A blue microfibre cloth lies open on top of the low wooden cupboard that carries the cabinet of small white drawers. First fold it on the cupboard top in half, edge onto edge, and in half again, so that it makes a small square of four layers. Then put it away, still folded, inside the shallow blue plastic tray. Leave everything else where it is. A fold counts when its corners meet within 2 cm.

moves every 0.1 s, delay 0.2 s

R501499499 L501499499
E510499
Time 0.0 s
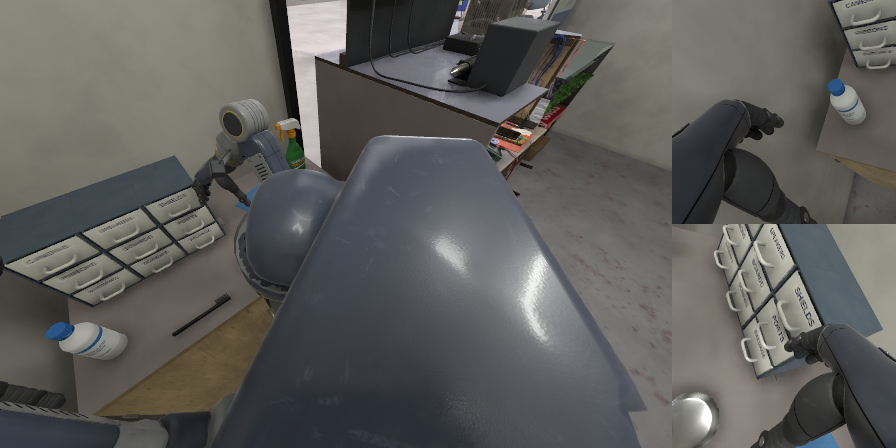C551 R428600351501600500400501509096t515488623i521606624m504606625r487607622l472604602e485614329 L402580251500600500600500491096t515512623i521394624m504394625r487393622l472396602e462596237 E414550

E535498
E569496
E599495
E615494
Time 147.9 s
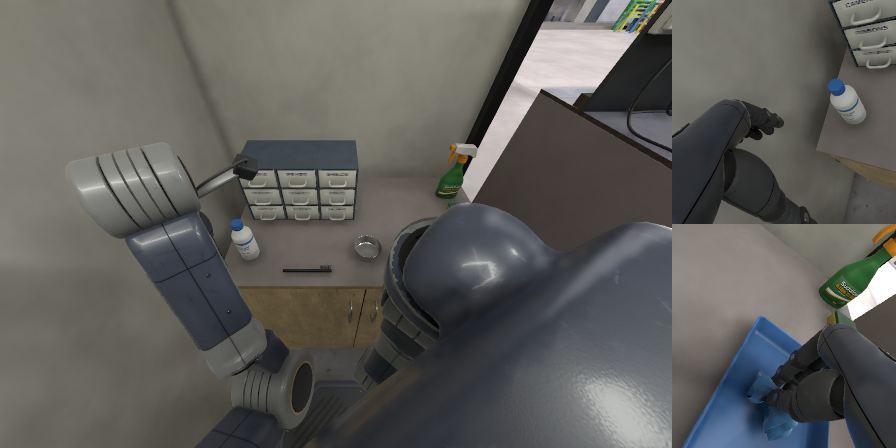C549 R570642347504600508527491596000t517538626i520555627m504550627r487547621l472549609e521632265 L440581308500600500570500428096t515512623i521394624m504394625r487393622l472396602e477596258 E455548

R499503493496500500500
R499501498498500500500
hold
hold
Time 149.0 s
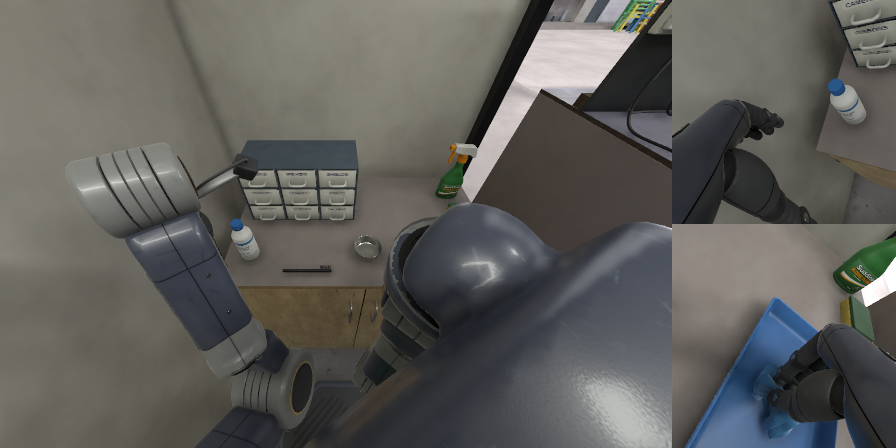C549 R568645343503600500527500596000t517539626i520554626m505550627r487547621l472549609e521632265 L440581308500600500570500428096t515512623i521394624m504394625r487393622l472396602e477596258 E455548

Rt498478500i500518500m500521500r500520500l500519500
Rt499480501i500515500m500515500r501511499l501511499
Rt500492500i500508499r502504499l502506499
Rt500499500i500503499m500501500
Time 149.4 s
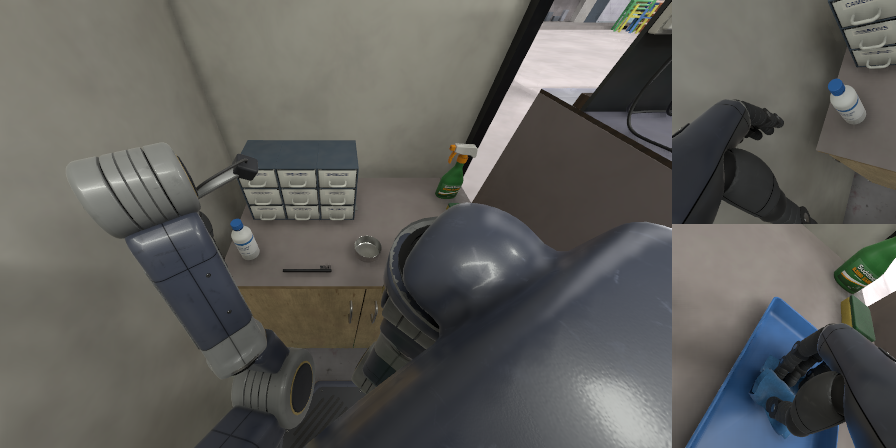C549 R568645343503600499527500596028t515526624i521569626m504571627r486571623l470571610e521632265 L440581308500600500570500428096t515512623i521394624m504394625r487393622l472396602e477596258 E455548

Ri500500499
Ri500499500
R500498498
R500492498
R500485499501500501500
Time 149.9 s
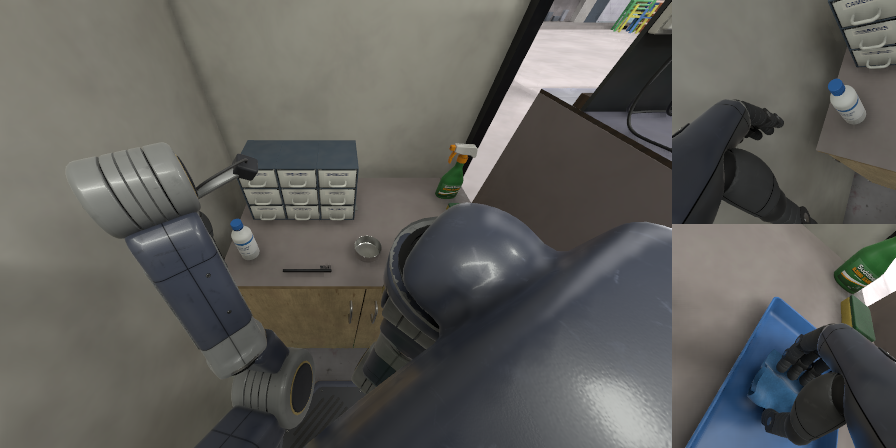C549 R568645343503600499527500596041t515519624i521575625m504575626r488575622l472577609e521632265 L440581308500600500570500428096t515512623i521394624m504394625r487393622l472396602e477596258 E455548

R501482499
R501483498500501501500
R501483497500503501500
R502484496500507501500
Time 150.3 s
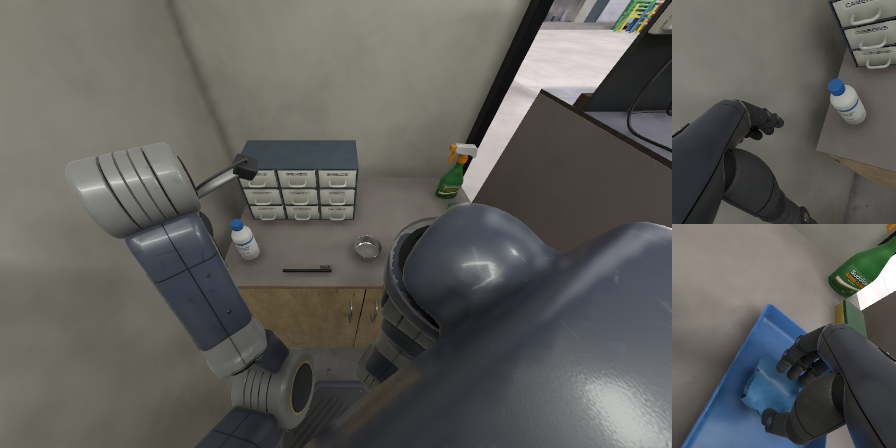C549 R568640343502600500527499596040t515519624i521575625m504575626r488575622l472577609e523633267 L440581308500600500570500428096t515512623i521394624m504394625r487393622l472396602e477596258 E455548

R504485494500512501500
R505486492500514501500
R506487492501515501500
R505489492501516501500
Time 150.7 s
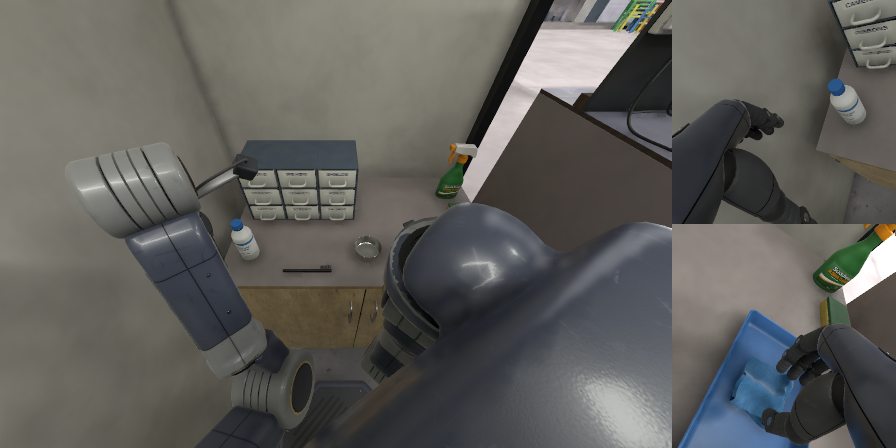C549 R570633341501600500540500591040t515519624i521575625m504575626r488575622l472577609e526633271 L440581308500600500570500428096t515512623i521394624m504394625r487393622l472396602e477596258 E455548

R505490492500516500500
R505491492500515500500
R503495495500509500500
R501498498
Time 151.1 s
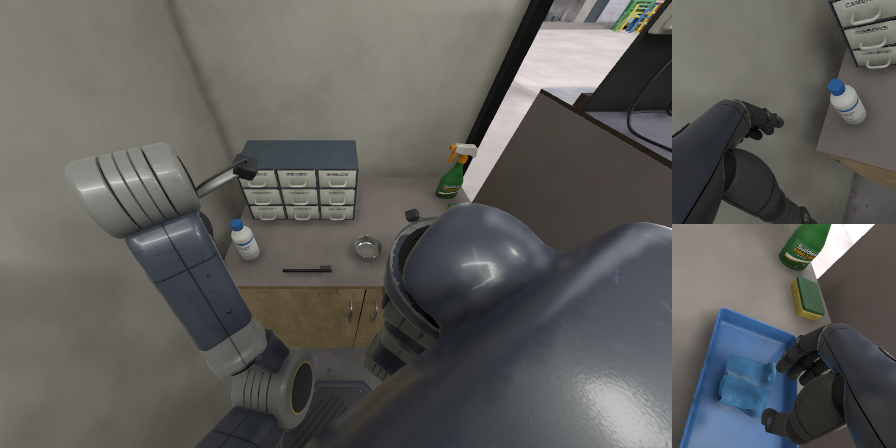C549 R572628338500600501561499579040t515519624i521575625m504575626r488575622l472577609e527633272 L440581308500600500570500428096t515512623i521394624m504394625r487393622l472396602e477596258 E455548

hold
hold
R497502503498502493500
R494504507496505486500
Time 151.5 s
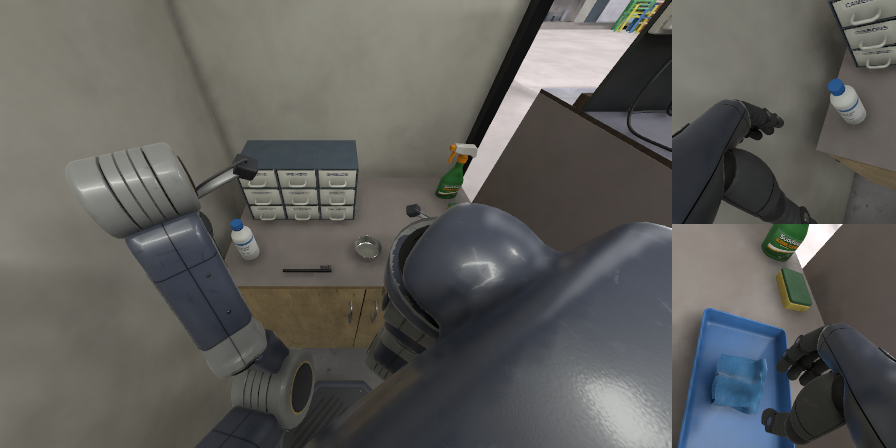C549 R572627337500600501565499576040t515519624i521575625m504575626r488575622l472577609e528633273 L440581308500600500570500428096t515512623i521394624m504394625r487393622l472396602e477596258 E455548

R492504508496505484500
R493504508496505484500
R494504508495506484500
R494504509495507484500
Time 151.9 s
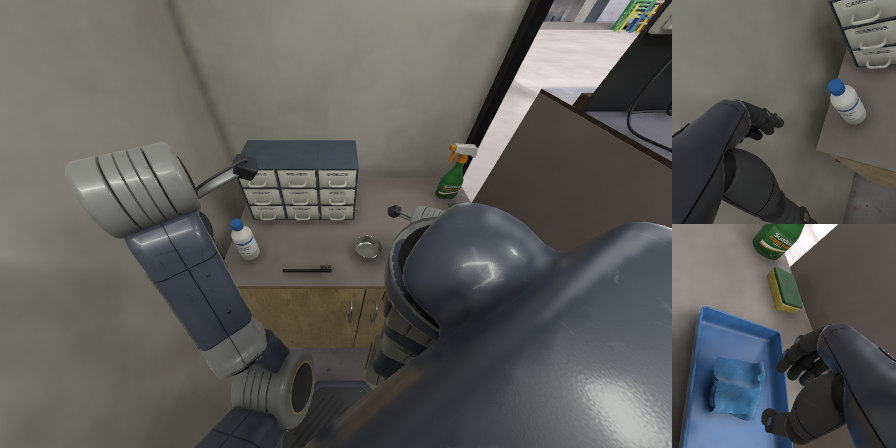C549 R571629340519598494569490572040t515519624i521575625m504575626r488575622l472577609e526633269 L440581308500600500570500428096t515512623i521394624m504394625r487393622l472396602e477596258 E455548

R494504509495507485500
R495504508495507486500
R497502504497504491500
hold
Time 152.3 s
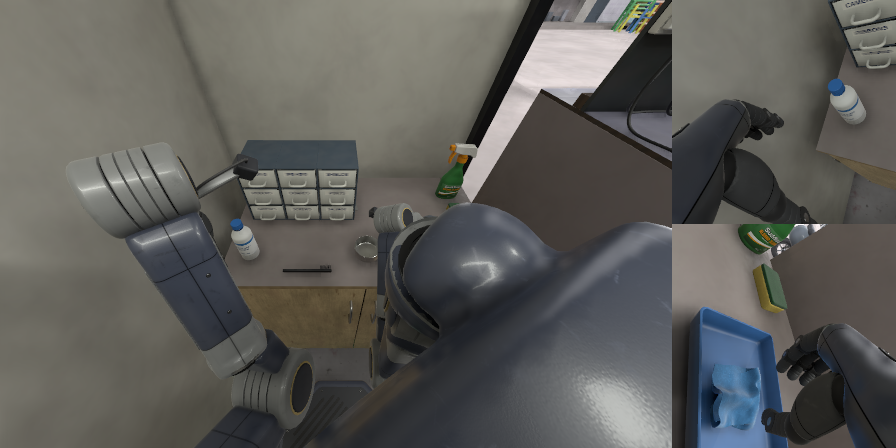C549 R569631345543589482573478565040t515519624i521575625m504575626r488575622l472577609e528633270 L440581308500600500570500428096t515512623i521394624m504394625r487393622l472396602e477596258 E455548

hold
hold
R501488496503497506500t500496500i500504500m500504500r500504500l500504500
R503476494506494513500t500487500i500512500m500512500r500512500l500513500
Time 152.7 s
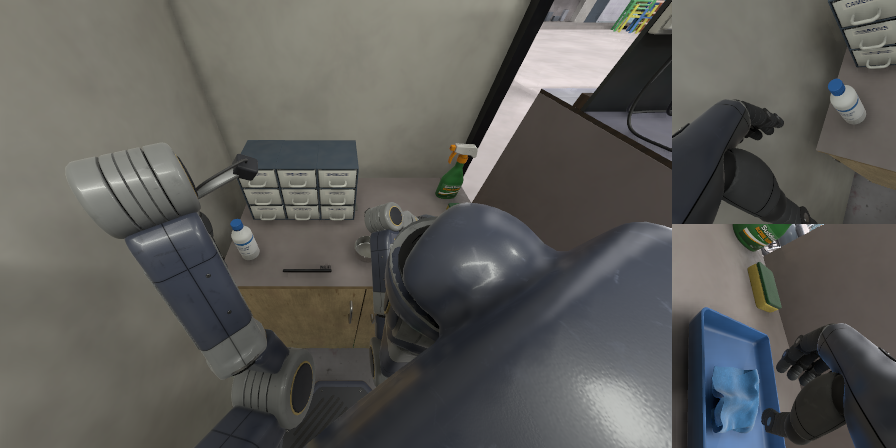C549 R569631345545587481573476564040t515519624i521575625m504575626r488575622l472577609e528633271 L440581307500600500570500428096t515512623i521394624m504394625r487393622l472396602e477596258 E455548

R505470492506493516500t500480500i500520500m500520500r500517500l500519497
R505469492505492516500t500476500i500521501m500524500r500523500l500520494e515498527
R504467492505492516500t500479498i500519498m500520499r500518499l501512495
R505466492504493514500i500511498r500511499
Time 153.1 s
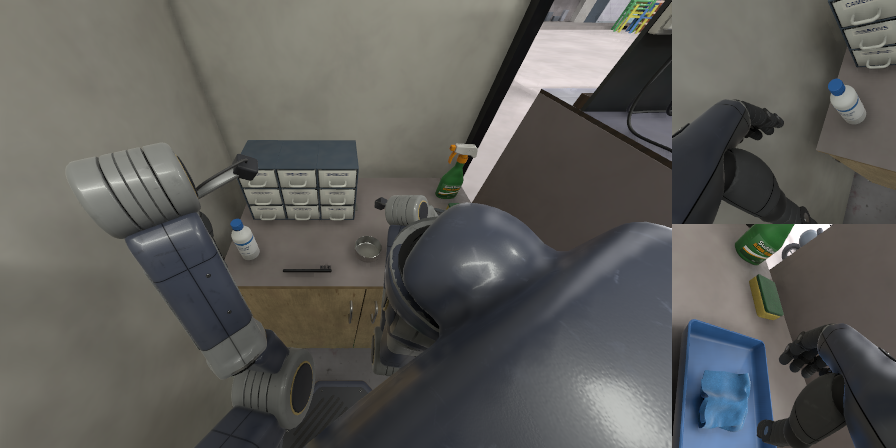C549 R569620343526596493570487570079t515500625i521594626m504594626r488593622l472595607e532633278 L440581308500600500570500428096t515512623i521394624m504394625r487393622l472396602e477596258 E455548

R506471495503495509500t500495499r500507499l500505497e508490541
R505481497502498504500e484492536
R499492497501499504500r500503500e469493531
R501492496e466489533
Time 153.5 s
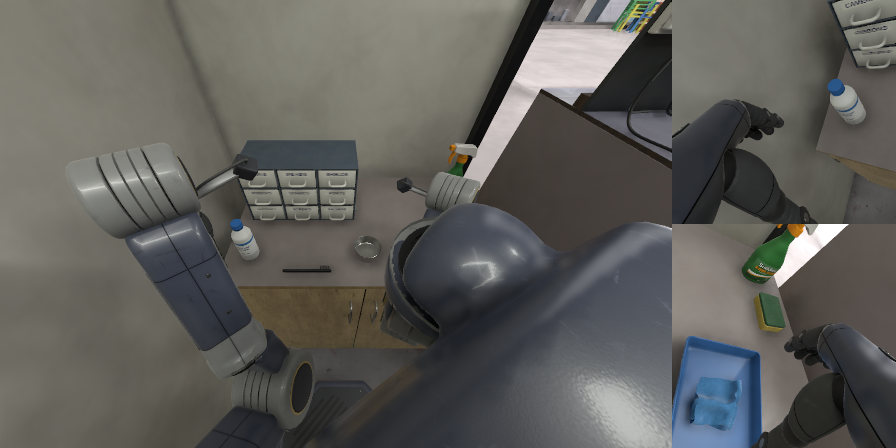C549 R571608341512599499566493575096t515488623i521605624m504606625r488606621l472604602e534629295 L440581308500600500570500428096t515512623i521394624m504394625r487393622l472396602e476597258 E455548

R505488496501500502500e466482538
R502492496500499503500e463477537
R498497495499498505500e466476532
R499496495499498504500e477477528
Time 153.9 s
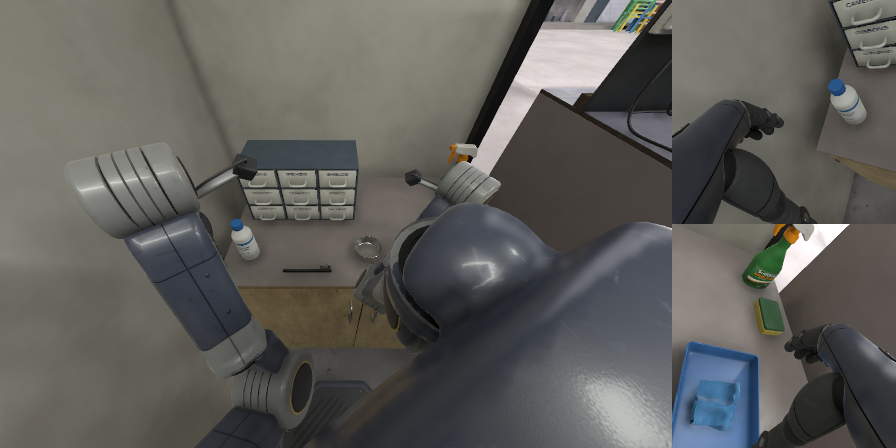C549 R571605341507600501565494576096t515488623i521605624m504606625r488607621l472604602e523624307 L440581307500600500570500428096t515512623i521394624m504394625r487393622l472396602e477596258 E455548

R501492496500499503500e486477525
R501492497500499503500e491480520
Re495489510
hold
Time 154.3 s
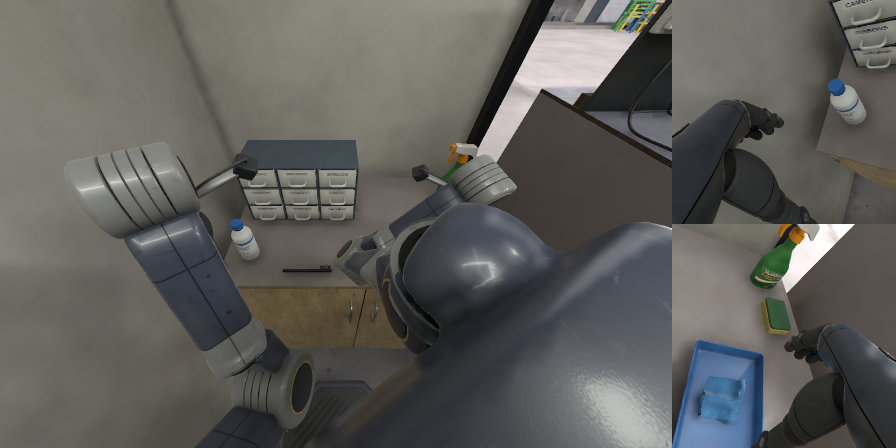C549 R571603339500600500563500578096t515488623i521605624m504606625r488607621l472604602e512612322 L440581307500600500570500428096t515512623i521394624m504394625r487393622l472396602e477597258 E455548

hold
hold
hold
hold
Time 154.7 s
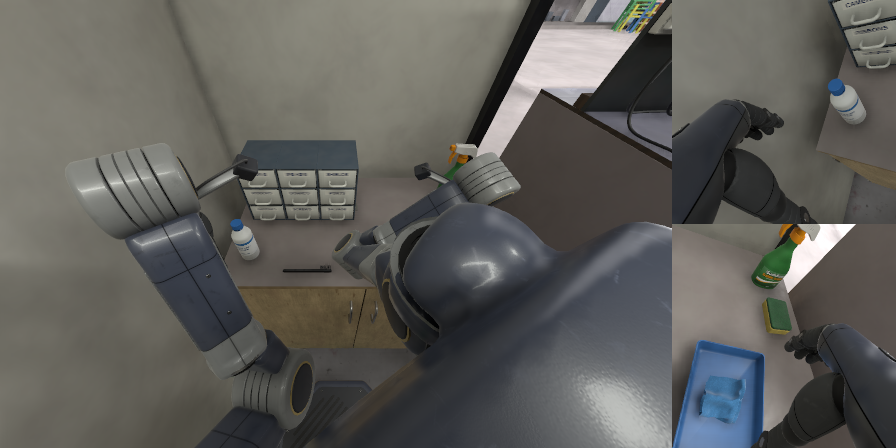C549 R571603339500600500563500578096t515488623i521605624m504606625r488607621l472604602e511611323 L440581307500600500570500428096t515512623i521394624m504394625r487393622l472396602e477597258 E455548

hold
hold
hold
hold
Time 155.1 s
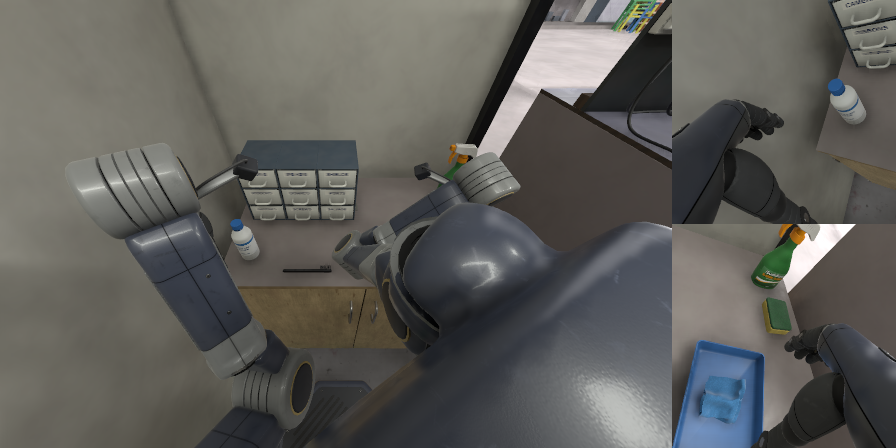C549 R571603339500600500563500578096t515488623i521605624m504606625r488607621l472604602e511611322 L440581307500600500570500428096t515512623i521394624m504394625r487393622l472396602e477597258 E455548

done
